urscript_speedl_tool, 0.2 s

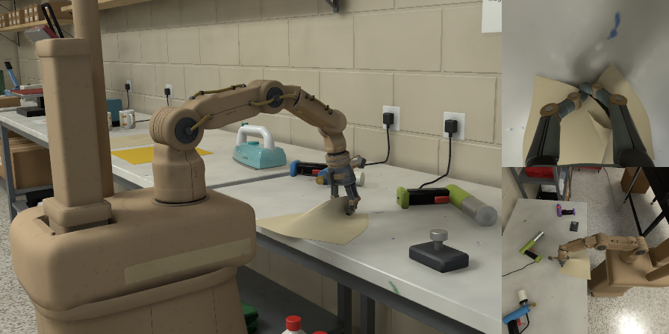R 226 431 1497, 17 98 7, 65 -5 -76, 0, tips 0 -2 118, 10 0 120, -10 9 122. Camera 445, -1 20 98, 100 4 0

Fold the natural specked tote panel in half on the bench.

speedl(in_tool([-0.001, 0.001, -0.003, 0.00, 0.00, 0.00]), a=5)
rq_move(255)
set_thumb([0.000, 0.006, -0.007])
set_index([0.000, -0.006, -0.004])
set_middle([0.000, -0.009, -0.004])
